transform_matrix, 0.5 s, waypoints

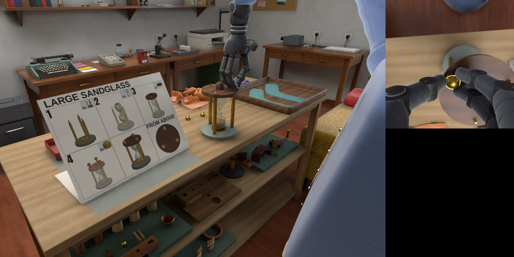R 596 -230 215, 0 0 -100, 17 99 0, 11, tips 0 -16 176, 15 18 177, -15 17 177. Base. Camera 24 578 493, 63 -64 -44, -71 -70 -1
matrix: -0.986 0.166 -0.003 0.596 0.166 0.986 0.002 -0.230 0.003 0.001 -1.000 0.215; gripper: 0.011; thumb: 0.000 -0.016 0.176; index: 0.015 0.018 0.177; middle: -0.015 0.017 0.177
base: 0.000 0.000 0.000

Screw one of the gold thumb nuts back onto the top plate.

matrix: -0.616 0.788 -0.005 0.595 0.788 0.616 0.002 -0.229 0.005 -0.003 -1.000 0.216; gripper: 0.000; thumb: 0.000 -0.003 0.170; index: 0.015 0.009 0.174; middle: -0.015 0.007 0.174
